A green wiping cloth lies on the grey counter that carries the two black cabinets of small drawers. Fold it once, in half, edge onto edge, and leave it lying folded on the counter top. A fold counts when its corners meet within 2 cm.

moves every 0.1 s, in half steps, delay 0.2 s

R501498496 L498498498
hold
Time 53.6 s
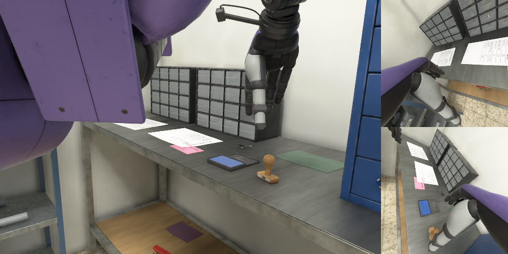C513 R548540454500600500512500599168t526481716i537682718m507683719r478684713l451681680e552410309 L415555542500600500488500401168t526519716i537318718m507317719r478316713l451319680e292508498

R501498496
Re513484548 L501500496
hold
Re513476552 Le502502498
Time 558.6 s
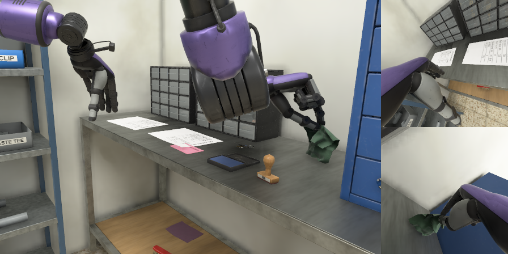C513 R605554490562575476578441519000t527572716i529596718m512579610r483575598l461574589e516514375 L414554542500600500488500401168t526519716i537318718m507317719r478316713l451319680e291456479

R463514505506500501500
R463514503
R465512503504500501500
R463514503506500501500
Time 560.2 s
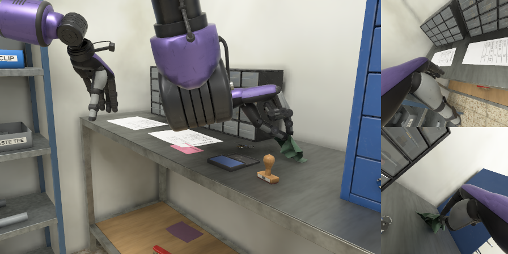C513 R583563495562577484579440514000t527572716i529596718m512579610r483575598l461574589e503518376 L414554542500600500488500401168t526519716i537318718m507317719r478316713l451319680e291456479

R500496502500500516500
R499494504500500526500e505488535
R499494506501498535500
R501496508503498537500
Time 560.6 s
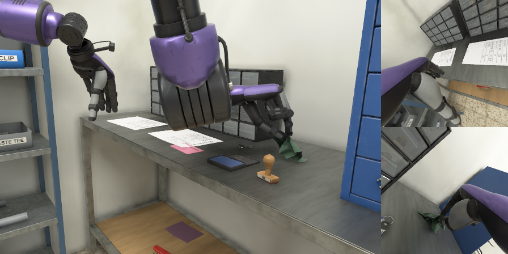C513 R582563495555582484583447514000t527572716i529596718m512579610r483575598l461574589e503518376 L414554542500600500488500401168t526519716i537318718m507317719r478316713l451319680e291456479

R499498508503498537500 L501498496
R499500508501498536500e522482545
R501500508501498536500e528478548
R505500507501500536500e521478553
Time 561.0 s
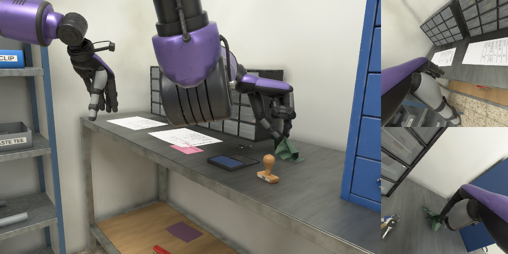C513 R581564498531594485595472515000t527572716i529596718m512579610r483575598l461574589e504517378 L414554542500600500488500401168t526519716i537318718m507317719r478316713l451319680e291456479

R503502506503500537500
R505502507503498537500
R505506507501498535500
R505504505502500527500
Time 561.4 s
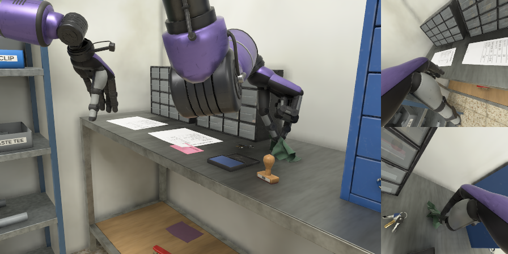C513 R579566500500599486599502516000t527572716i529596718m512579610r483575598l461574589e509513386 L414554542500600500488500401168t526519716i537318718m507317719r478316713l451319680e291456479

R504504501501500518500
R500500498503500508500
R498496498
R498496498
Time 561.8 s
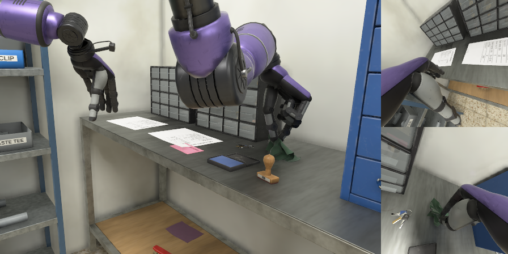C513 R579567501484598486597518517000t527572716i529596718m512579610r483575598l461574589e511511390 L414554542500600500488500401168t526519716i537318718m507317719r478316713l451319680e291456479

hold
hold
hold
hold
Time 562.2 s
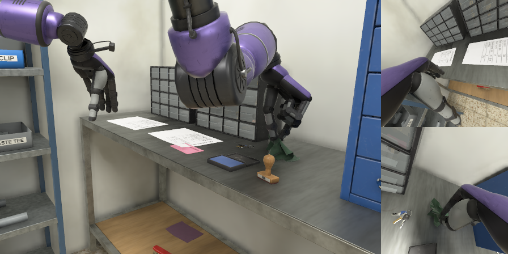C513 R579567501484598487597518517000t527572716i529596718m512579610r483575598l461574589e511511390 L414554542500600500488500401168t526519716i537318718m507317719r478316713l451319680e291456479

R500502498
R502506498502500498500
R504510499505500497500
R505512497505502495500
R505514497507502495500
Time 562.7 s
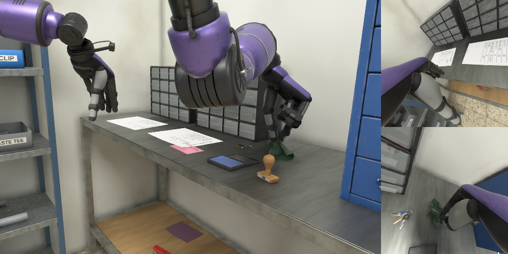C513 R579568502485598488597517517000t527572716i529596718m512579610r483575598l461574589e511511389 L414554542500600500488500401168t526519716i537318718m507317719r478316713l451319680e291456479

R504514499507502495500
R506514499507500495500
R504514499505500495500
R504516499507502495500
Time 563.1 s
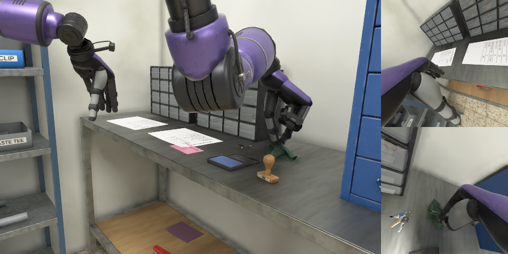C513 R581571502489599492598513517000t527572716i529596718m512579610r483575598l461574589e509513386 L414554542500600500488500401168t526519716i537318718m507317719r478316713l451319680e291456479

R504514499507502495500
R504514499507502495500
R504514499507502495500
R502514498505500495500
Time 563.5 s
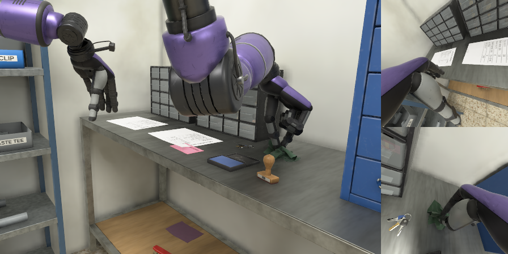C513 R582574502491600495598509517000t527572716i529596718m512579610r483575598l461574589e508514384 L414554542500600500488500401168t526519716i537318718m507317719r478316713l451319680e291456479

R503508496503500496500
R500502498
R500498498502500498500
hold
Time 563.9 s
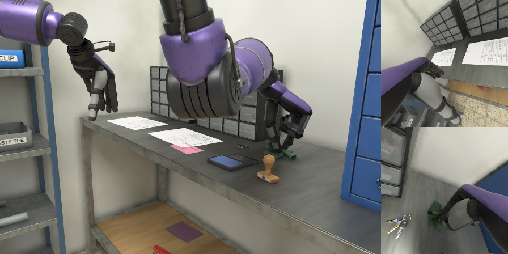C513 R583577503494600498598506516000t527572716i529596718m512579610r483575598l461574589e507515381 L414554542500600500488500401168t526519716i537318718m507317719r478316713l451319680e291456479

hold
hold
hold
hold
hold
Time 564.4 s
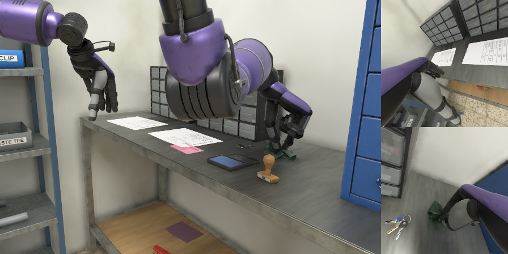C513 R583577503495600499599505516000t527572716i529596718m512579610r483575598l461574589e507515381 L414554542500600500488500401168t526519716i537318718m507317719r478316713l451319680e291456479

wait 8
Rt502514495i503485495m500499501r499500501l501499501
Rt501505498i501493498m500497506r500499503l501499503
Rt500492501i499504501m499498514r500497511l501498507
R500496498t499488502i498509502m499499511r501494511l501497508
R500492498t499484502i498513502m499500506r500498512
R498488498t500490501i499508501m500500504r500500508l500499503
R498486498t500494500i499506500m500500504r500500503l500500503
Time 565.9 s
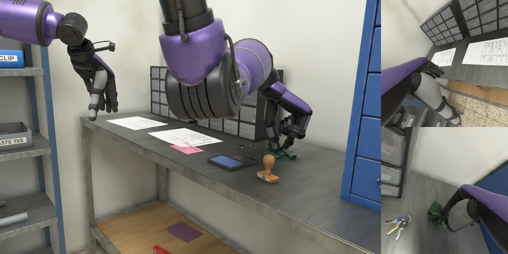C513 R583577503495600499599505516000t526565716i528600719m511576622r483571608l462571596e507515381 L414554542500600500488500401168t526519716i537318718m507317719r478316713l451319680e291456479

R499482496m500500504r500500502l500500503
R500476498t500495500i499506500m500500503l501500503
R500470498m500500503
R498466498t500495500i500506500m499499501l501499502e514486532
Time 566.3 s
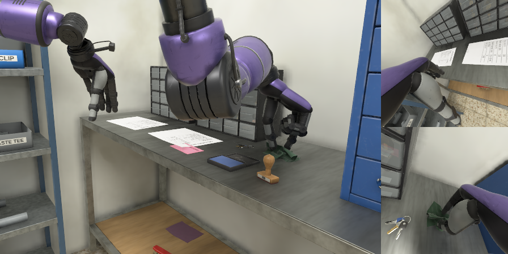C513 R583575503495600499599505516012t526554717i527609719m511577628r483570615l462570601e507515381 L414554542500600500488500401168t526519716i537318718m507317719r478316713l451319680e291456479

R494460497
R490460497t500495500i500505500l500499502
R489462492i500504500m499500500
R491472491
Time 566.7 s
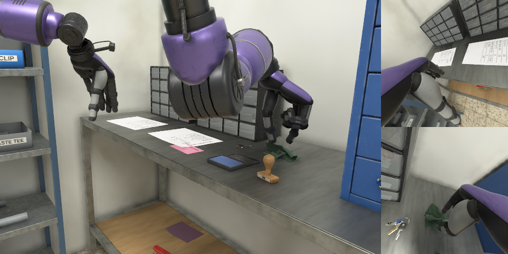C513 R583568503496600499599504516021t526549717i527615719m511576630r483570616l463569603e508515381 L414554542500600500488500401168t526519716i537318718m507317719r478316713l451319680e291456479

R495486493i500501500m499500500
Ri500501500
Rm499500500l501500500
Ri500501500m499500500
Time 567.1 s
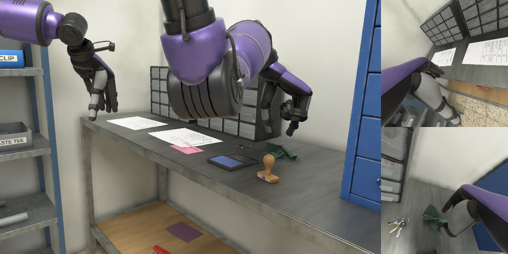C513 R581562501496600499599504516026t526545717i528618719m510576630r483570616l462568605e508515381 L414554542500600500488500401168t526519716i537318718m507317719r478316713l451319680e291456479

R499500504i501501500m498500500
R497506520500494498500
R495516534501490496500i501501500m498500500
R496526540501488496500i501501500
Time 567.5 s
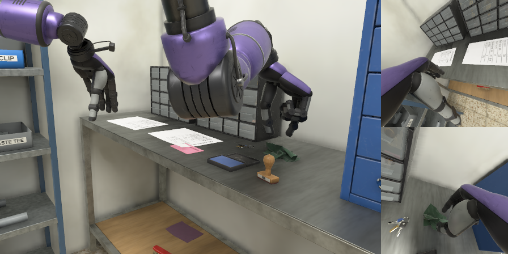C513 R581562503495600499598505517026t526545717i530618719m508576630r483570616l463569604e508514383 L414554542500600500488500401168t526519716i537318718m507317719r478316713l451319680e291456479

R497528534503488496500i500501500m498500500
R497526520
R497518508
Ri500501500m498500500
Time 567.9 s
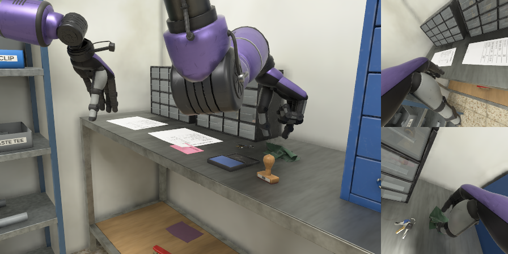C513 R581568511497600497597503525026t526545717i531618719m507577630r483570616l463569604e509513386 L414555542500600500488500401168t526519716i537318718m507317719r478316713l451319680e291456479

R500500498504500499500
R501498496i500501500
Ri500501500m498500500
R499504496t500498500i503503500
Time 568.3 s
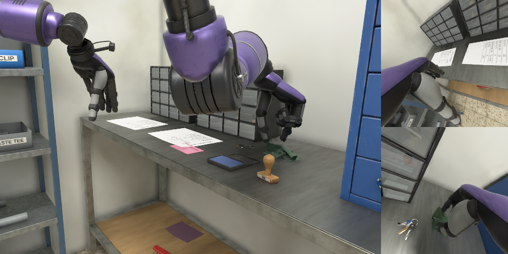C513 R581570512498600499597502525026t526545717i533619719m505576630r483570616l463568604e509514385 L414554542500600500488500401168t526519716i537318718m507317719r478316713l451319680e291456479

R498512498m498500500
R500522498500498498500i502502500m498500500
R501524496t501499500
R501524496
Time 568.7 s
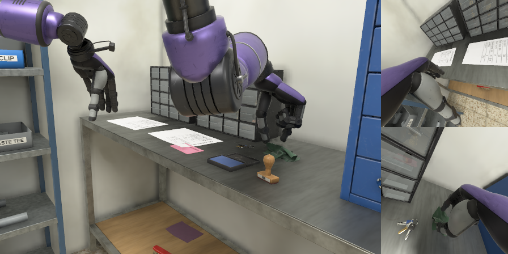C513 R581572511498600499597502526029t526543717i536622720m504576630r483570616l463568604e508514384 L414554542500600500488500401168t526519716i537318718m507317719r478316713l451319680e291456479

R499522496m499500500
R499520496i500499500
R499516496502500498500
R500508498
